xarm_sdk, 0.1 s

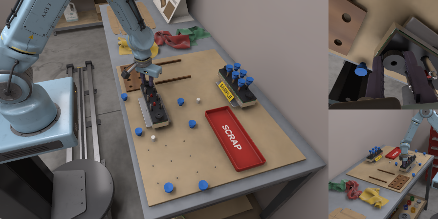R 476 100 98, 0 0 -100, 70 -71 0, 27. Base. Camera 368 -617 683, 18 66 -73, 96 -27 -2
arm.set_servo_cartesian([475.8, 100.1, 97.5, -179.9, 0.0, 44.5])
arm.set_gripper_position(315)
base.move(0.0, 0.0, 0.0)

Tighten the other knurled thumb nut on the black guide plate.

arm.set_servo_cartesian([480.2, 103.3, 97.5, -179.9, 0.0, 15.0])
arm.set_gripper_position(202)
base.move(0.0, -0.2, 0.0)
